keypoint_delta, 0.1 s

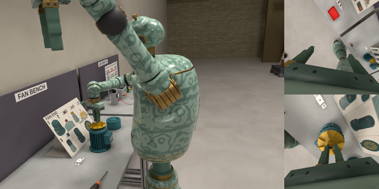R -318 534 1320, -1 100 0, -83 -1 56, 17. L -186 14 468, 0 100 0, -48 0 88, 110. Base. Camera 732, -1 28 96, 100 5 0

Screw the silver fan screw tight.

R500499500506501515494501481 L500500500 B500500500
